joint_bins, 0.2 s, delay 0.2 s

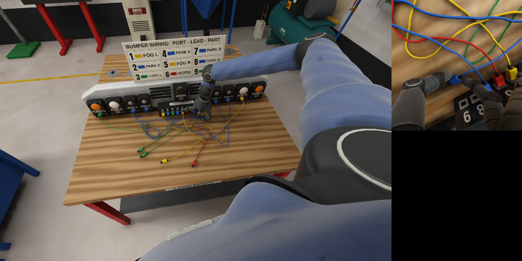R joints 74 56 -104 90 -54 -12 86, 762 -458 886, 14 3 -99, 80 58 13, 76, tips 0 -24 176, 15 127 155, -15 22 178. Torso joints 944. Base. Head -30 53. Camera 122 -47 1752, 52 -30 -80, -51 -86 0

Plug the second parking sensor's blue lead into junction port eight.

128 128 128 128 128 128 128 126 128 129 128 128 128 128 128 128 128 128 128 128 128 128 128
